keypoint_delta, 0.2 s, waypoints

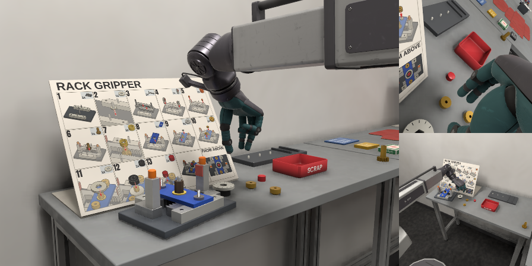R 87 167 838, -1 100 1, 72 0 70, 37, tips 15 21 122, 24 72 123, 6 73 123, -8 30 74, -18 31 65. Camera 280, 0 16 99, 100 1 0

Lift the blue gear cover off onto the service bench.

R463485463501500504499501493t500501500i500500500m500500500r500501503l500502504
